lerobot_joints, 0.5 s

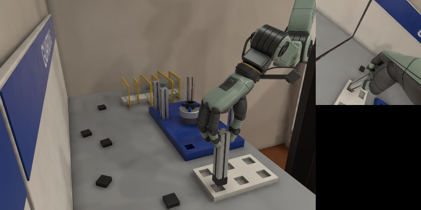R joints -39 24 84 -20 -77 32, 619 371 186, 0 0 -100, 99 10 0, 25, tips 20 33 149, 27 77 150, 5 78 150, -16 71 145. Torso joints 835. Base. Camera 900 873 532, -20 -89 -41, -97 23 -4
{"j1.pos": -39.1, "j2.pos": 24.4, "j3.pos": 83.8, "j4.pos": -20.0, "j5.pos": -76.7, "j6.pos": 32.2, "grip.pos": 21, "thumb_x.pos": 19.6, "thumb_y.pos": 33.4, "thumb_z.pos": 148.7, "index_x.pos": 27.1, "index_y.pos": 76.8, "index_z.pos": 150.2, "middle_x.pos": 5.2, "middle_y.pos": 77.5, "middle_z.pos": 150.3, "ring_x.pos": -16.4, "ring_y.pos": 70.7, "ring_z.pos": 145.5, "t1.pos": 834.7, "forward.pos": 0.0, "left.pos": 0.0, "turn_left.pos": 0.0}

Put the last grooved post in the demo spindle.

{"j1.pos": -35.1, "j2.pos": 21.9, "j3.pos": 92.3, "j4.pos": -17.5, "j5.pos": -81.3, "j6.pos": 26.6, "grip.pos": 9, "thumb_x.pos": 21.6, "thumb_y.pos": 53.4, "thumb_z.pos": 142.7, "index_x.pos": 26.4, "index_y.pos": 62.7, "index_z.pos": 146.2, "middle_x.pos": 5.6, "middle_y.pos": 70.8, "middle_z.pos": 148.0, "ring_x.pos": -16.4, "ring_y.pos": 70.6, "ring_z.pos": 145.5, "t1.pos": 834.8, "forward.pos": -0.2, "left.pos": 0.0, "turn_left.pos": 0.0}
